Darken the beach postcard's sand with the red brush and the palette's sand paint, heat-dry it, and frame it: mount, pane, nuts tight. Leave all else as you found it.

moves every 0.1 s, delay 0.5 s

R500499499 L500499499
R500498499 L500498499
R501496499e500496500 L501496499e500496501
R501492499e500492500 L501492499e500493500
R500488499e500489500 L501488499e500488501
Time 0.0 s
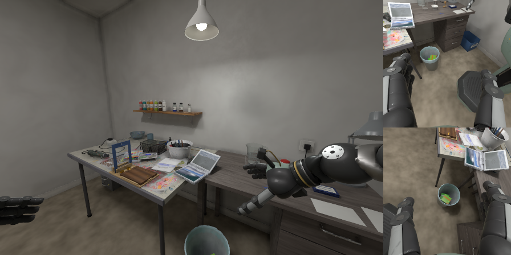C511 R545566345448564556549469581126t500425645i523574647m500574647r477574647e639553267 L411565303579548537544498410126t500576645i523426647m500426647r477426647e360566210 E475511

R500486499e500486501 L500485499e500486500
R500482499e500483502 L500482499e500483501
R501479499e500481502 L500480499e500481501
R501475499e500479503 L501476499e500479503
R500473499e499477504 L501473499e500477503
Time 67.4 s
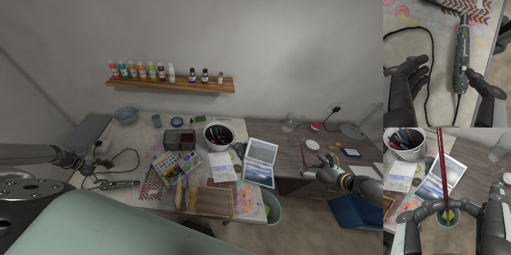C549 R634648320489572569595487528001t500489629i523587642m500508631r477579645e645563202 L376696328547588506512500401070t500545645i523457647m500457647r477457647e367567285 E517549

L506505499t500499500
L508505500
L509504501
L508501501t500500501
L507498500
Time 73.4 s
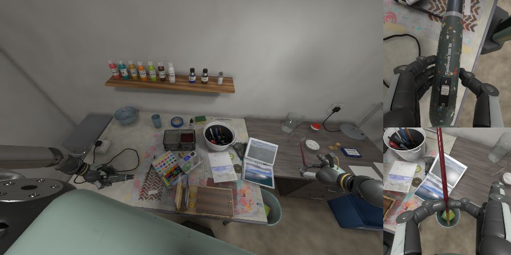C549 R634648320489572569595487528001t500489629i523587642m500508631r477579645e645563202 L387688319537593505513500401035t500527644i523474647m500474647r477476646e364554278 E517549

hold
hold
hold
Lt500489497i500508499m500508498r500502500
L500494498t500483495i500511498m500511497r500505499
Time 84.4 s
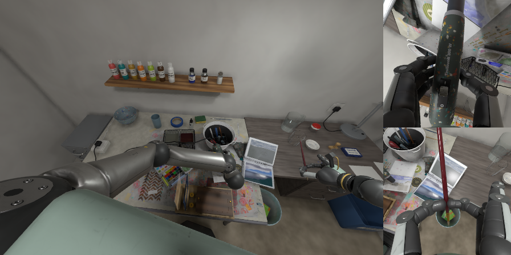C549 R633648320489572569595487528001t500489629i523587642m500508631r477579645e644562201 L544678347496564577414538465032t500526644i523475646m500476646r477477645e468611314 E517549

hold
Lt500481494i500514496m500514495r500503499
hold
L498498500
L497498500t500482494i500513496
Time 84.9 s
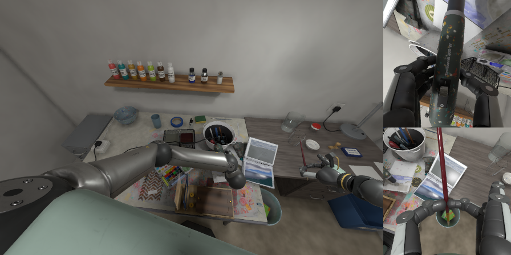C549 R633648320489572569595487528001t500489629i523587642m500508631r477579645e644562201 L545678347496564577414537465032t500526644i523475646m500476646r477478646e469610314 E517549

hold
hold
L499499499
hold
L500498499
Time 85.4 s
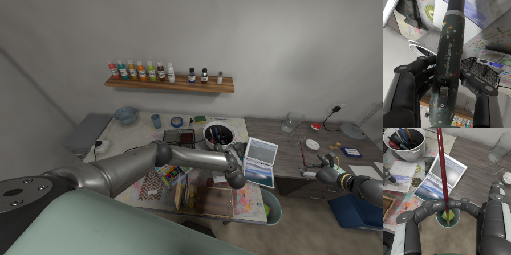C549 R633648320489572569595487528001t500489629i523587642m500508631r477579645e644562201 L545678347496564577414538465032t500526644i523475646m500476646r477478646e469610314 E517549

L502498499
L503498499
L502499499
L502499499
L502498499
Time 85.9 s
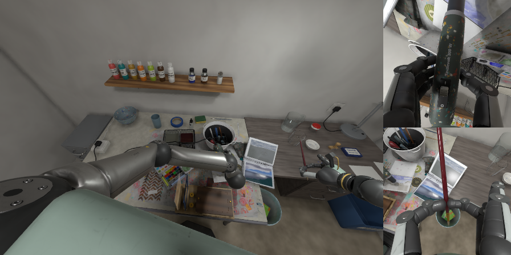C549 R633648320489572569595487528001t500489629i523587642m500508631r477579645e644562201 L545678347496564577414537465032t500526644i523475646m500476646r477478646e469610314 E517549

L502498499
L502499500
L502499500
L502498500
L501498500
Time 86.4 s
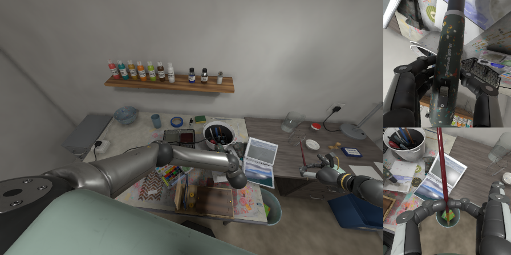C549 R633648320489572569595487528001t500489629i523587642m500508631r477579645e644562201 L547678347496563577414537465032t500526644i523475646m500476646r477478646e471610314 E517549

L501498500
L500498501
L500498502
L500498502
L500498501
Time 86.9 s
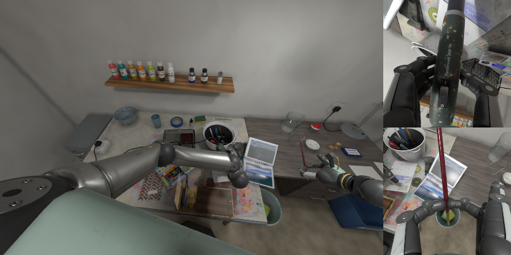C549 R633648320489572569595487528001t500489629i523587642m500508631r477579645e644562201 L548678348496564577414537465032t500526644i523475646m500476646r477478646e472609313 E517549

L499498502
L499498502
L498498502
L498499502
L498499503
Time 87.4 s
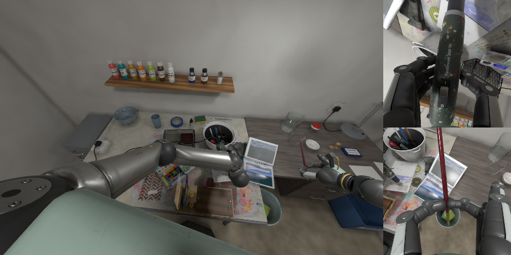C549 R633648320489572569595487528001t500489629i523587642m500508631r477579645e644562201 L549678349496563577414537465032t500526644i523475646m500476646r477478646e473609314 E517549

L499498503
L498498502
L498498502
L498498502
L499498503
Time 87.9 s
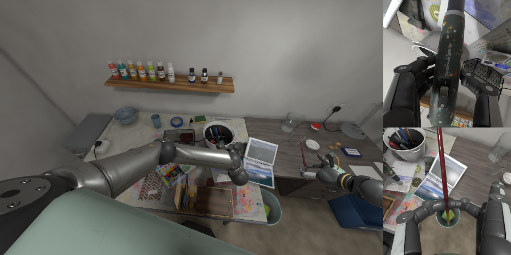C549 R633648320489572569595487528001t500489629i523587642m500508631r477579645e644562201 L549678351496564577414538465032t500526644i523475646m500476646r477478646e473608314 E517549

L499499503
L499499502
L498498502
L498498502
L497498502
